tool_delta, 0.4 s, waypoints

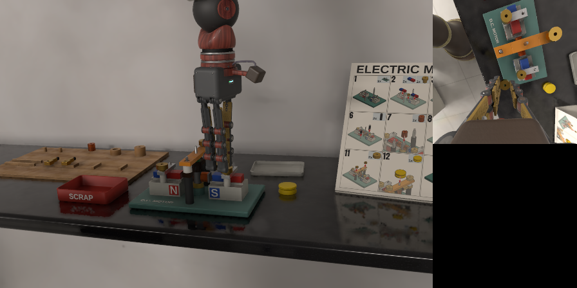R -2 259 868, -1 100 0, 53 0 85, 23. Camera 376, -1 26 97, 100 5 0

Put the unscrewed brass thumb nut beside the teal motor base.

R432502540499500599496
